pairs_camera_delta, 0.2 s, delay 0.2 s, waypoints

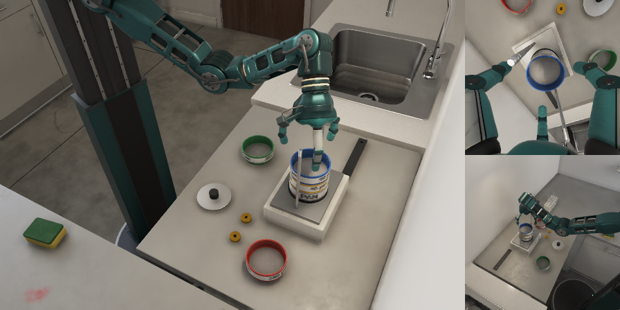R 188 -21 981, 5 72 69, -5 -69 72, 114, tips 0 -65 152, 56 33 152, -56 32 152. Base. Camera 932, -7 -71 -71

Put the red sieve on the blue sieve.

position x=-42 y=+30 z=-69 rotation rx=+0.9 ry=+0.8 rz=+0.9 grip=+7 thumb thumb_x=+0 thumb_y=-3 thumb_z=+0 index index_x=+3 index_y=+1 index_z=+0 middle middle_x=-3 middle_y=+2 middle_z=+0 | base forward=+1 left=+0 turn_left=+0.0
